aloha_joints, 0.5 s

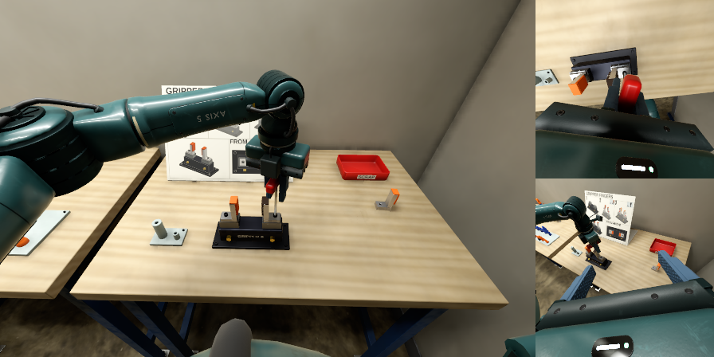R joints 116 121 -55 139 -55 72 -1, 263 -337 382, 82 36 -45, 45 -89 10, 110. L joints 95 0 -87 76 -85 94 46, 452 -74 149, 0 0 -100, -50 -87 0, 17. Torso joints 370. Base. Head -8 39. Camera 114 -11 469, 77 -10 -63, -13 -99 0
[1.667, 0.008, -1.527, 1.325, -1.491, 1.633, 0.799, 0.16, 2.022, 2.117, -0.961, 2.419, -0.960, 1.262, -0.019, 1.00, 0.370, 0.000, 0.000, 0.000, -0.132, 0.681]

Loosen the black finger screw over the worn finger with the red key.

[1.687, 0.013, -1.557, 1.333, -1.468, 1.612, 1.964, 0.00, 2.021, 2.116, -0.961, 2.419, -0.961, 1.261, -0.018, 1.00, 0.370, 0.000, 0.000, 0.000, -0.134, 0.679]
